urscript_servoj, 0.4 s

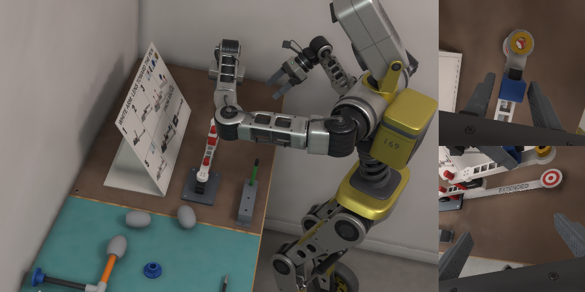R joints 25 21 -24 136 -132 96 -155, 383 -46 1009, 40 60 -69, 60 -74 -29, 108. L joints 80 23 -75 84 81 -86 -7, 515 43 983, 11 -22 -97, -91 -41 -1, 44. Torso joints 426. Base. Camera -270 1448 2219, 35 -64 -68, -82 -56 10
servoj([0.4420, 0.3588, -0.4154, 2.3776, -2.3025, 1.6838, -2.7124]) # right
rq_move(5) # right
servoj([1.3987, 0.4065, -1.3029, 1.4702, 1.4095, -1.4973, -0.1270]) # left
rq_move(152) # left
set_torso([0.426])
set_base([0.000, 0.000, 0.0000])

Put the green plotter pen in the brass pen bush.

servoj([0.4406, 0.3591, -0.4160, 2.3769, -2.3035, 1.6822, -2.7134]) # right
servoj([1.4432, 0.4072, -1.3015, 1.4689, 1.4469, -1.5212, -0.1212]) # left
set_base([0.000, 0.000, 0.0002])
